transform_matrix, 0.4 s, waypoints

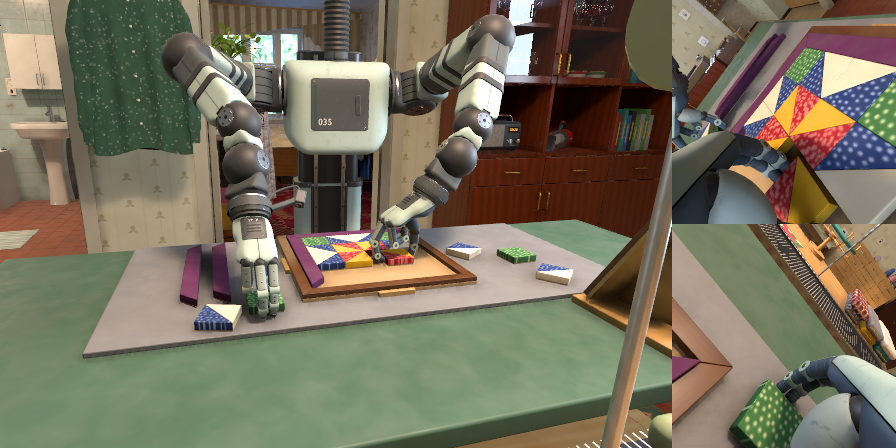R 651 -186 20, 0 0 -100, 99 11 0, 59, tips 12 3 104, 20 75 105, 5 75 105, -8 34 56. L 507 47 26, -1 -1 -100, -12 99 0, 45, tips 13 -10 104, 19 -68 105, 5 -68 105, -8 -36 47. Base. Camera 1228 -172 297, -95 14 -28, 14 99 1
right matrix: -0.114 0.993 0.005 0.651 0.993 0.114 0.001 -0.186 0.000 0.005 -1.000 0.020; gripper: 0.059; thumb: 0.012 0.003 0.104; index: 0.020 0.075 0.105; middle: 0.005 0.075 0.105; ring: -0.008 0.034 0.056
left matrix: -0.993 -0.120 -0.010 0.507 -0.120 0.993 -0.006 0.047 0.011 -0.005 -1.000 0.026; gripper: 0.045; thumb: 0.013 -0.010 0.104; index: 0.019 -0.068 0.105; middle: 0.005 -0.068 0.105; ring: -0.008 -0.036 0.047
base: 0.000 0.000 0.000

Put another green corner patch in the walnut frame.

right matrix: -0.114 0.993 0.005 0.651 0.993 0.114 0.001 -0.186 0.000 0.005 -1.000 0.021; gripper: 0.041; thumb: 0.012 0.015 0.104; index: 0.020 0.068 0.105; middle: 0.005 0.064 0.105; ring: -0.009 0.034 0.056
left matrix: -0.993 -0.121 -0.010 0.507 -0.121 0.993 -0.005 0.047 0.011 -0.004 -1.000 0.026; gripper: 0.046; thumb: 0.013 -0.009 0.104; index: 0.019 -0.069 0.105; middle: 0.005 -0.069 0.105; ring: -0.008 -0.035 0.047
